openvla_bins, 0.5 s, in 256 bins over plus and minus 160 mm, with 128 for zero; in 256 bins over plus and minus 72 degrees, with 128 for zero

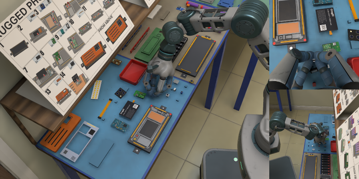R 78 11 1264, -24 84 49, -17 -53 83, 8, tips 0 -10 157, 9 0 158, 0 16 157, -17 0 157. Base. Camera 1061, -8 -58 -81

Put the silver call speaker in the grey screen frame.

148 89 125 128 128 128 0 128 128 128 128 128 128 128 128 128 128 128 128 128 128 128
